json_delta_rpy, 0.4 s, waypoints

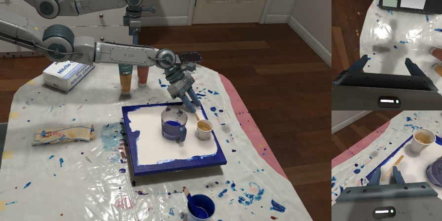R 912 -402 850, 51 -48 -71, -66 -75 4, 35. L 753 78 853, 0 0 -100, 0 -100 0, 110. Camera 533 -1240 1648, 23 70 -68, 97 -22 10

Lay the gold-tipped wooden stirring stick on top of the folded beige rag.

{"right": {"position": {"x": -19.1, "y": 2.8, "z": -5.9}, "rotation": {"roll": 0.2, "pitch": 0.0, "yaw": -11.7}, "grip": 0.24}, "left": {"position": {"x": -0.5, "y": -0.1, "z": 0.2}, "rotation": {"roll": -0.1, "pitch": -0.1, "yaw": 0.0}}}
